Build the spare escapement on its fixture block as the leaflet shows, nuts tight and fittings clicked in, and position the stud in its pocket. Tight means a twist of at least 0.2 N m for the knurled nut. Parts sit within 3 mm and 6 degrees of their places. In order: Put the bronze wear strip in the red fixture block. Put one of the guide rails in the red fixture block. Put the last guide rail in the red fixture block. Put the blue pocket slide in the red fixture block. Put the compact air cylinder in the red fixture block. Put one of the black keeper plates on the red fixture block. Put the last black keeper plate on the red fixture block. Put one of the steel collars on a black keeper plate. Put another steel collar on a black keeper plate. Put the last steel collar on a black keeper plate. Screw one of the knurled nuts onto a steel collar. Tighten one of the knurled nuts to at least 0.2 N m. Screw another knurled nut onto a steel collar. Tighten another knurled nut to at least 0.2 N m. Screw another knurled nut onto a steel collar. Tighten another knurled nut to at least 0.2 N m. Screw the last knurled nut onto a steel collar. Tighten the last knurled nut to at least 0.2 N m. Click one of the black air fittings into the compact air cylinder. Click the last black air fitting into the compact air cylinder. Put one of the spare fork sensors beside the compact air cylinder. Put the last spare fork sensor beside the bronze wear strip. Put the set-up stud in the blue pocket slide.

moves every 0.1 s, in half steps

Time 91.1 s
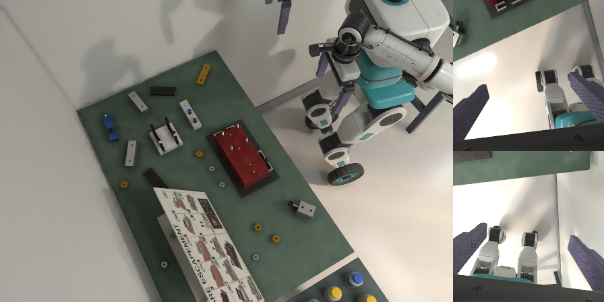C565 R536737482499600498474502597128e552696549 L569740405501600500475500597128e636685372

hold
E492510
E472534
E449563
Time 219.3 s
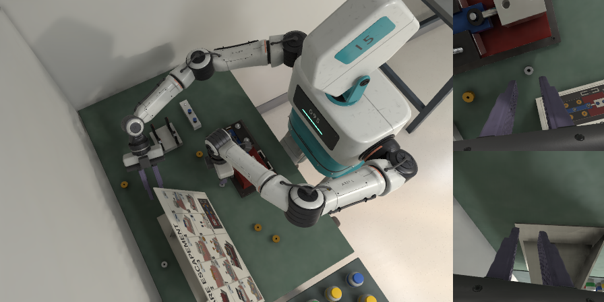C565 R434809347520575437595502532029e472749442 L489804365499600500535500406035e540719312

L503558499
L501552498
L500538500
L500526500
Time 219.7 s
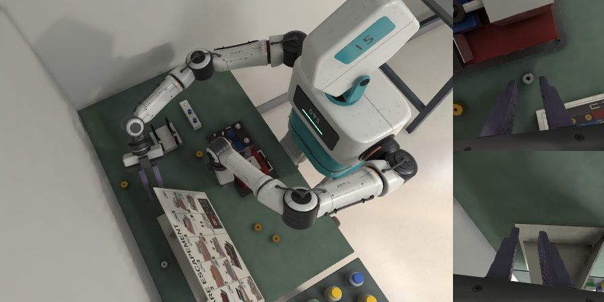C565 R434809347520575437595502532029e472749442 L489815365499600500536500407035e538724312

hold
hold
L500500500
hold
L500502500
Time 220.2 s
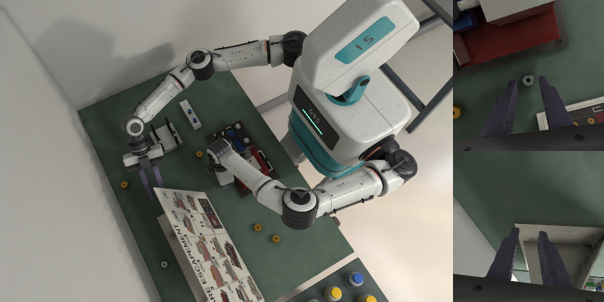C565 R434809347520575437595502532029e472749442 L489817365499600500536500407035e538725312

L500508500
L500518500
L500522500
L502524501
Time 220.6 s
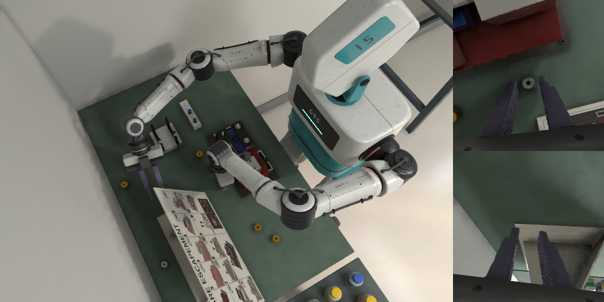C565 R434809347520575437595502532029e472749442 L489821365499600500536500407035e538727313

L501522503
L499520502
L500512500
hold
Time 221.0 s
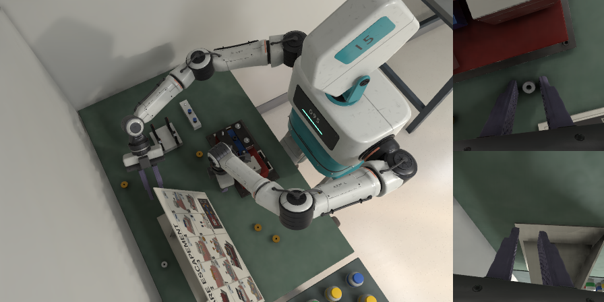C565 R434809347520575437595502532029e472749442 L489824365499600500536500407035e537729313

hold
hold
L500500500500500500466
hold
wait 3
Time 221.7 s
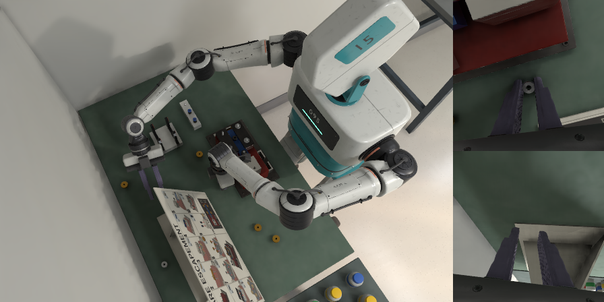C565 R434809347520575437595502532029e472749442 L489824365499600500536500407018e537729313

hold
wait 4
L503486499
L503468499
L501450498
